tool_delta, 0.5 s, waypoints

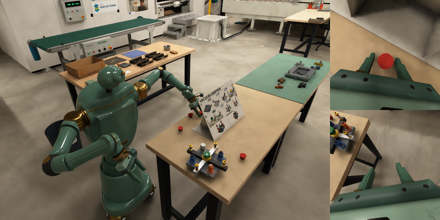R -146 758 634, 55 82 -12, -21 0 -98, 60. L 243 934 1361, 51 81 -28, -48 -1 -88, 56. Base. Camera 953, -2 55 84, 100 5 0

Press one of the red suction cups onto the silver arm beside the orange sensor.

L507501490500500500469 B500500500
